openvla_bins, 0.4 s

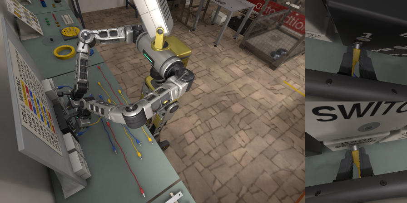R -536 34 987, -63 53 57, -48 -84 24, 13. L -424 156 859, -51 71 49, -53 -71 47, 13. Base. Camera 1743, 8 -59 -80

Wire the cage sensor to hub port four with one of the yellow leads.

135 125 131 128 128 128 65 134 125 131 129 128 128 65 129 128 128
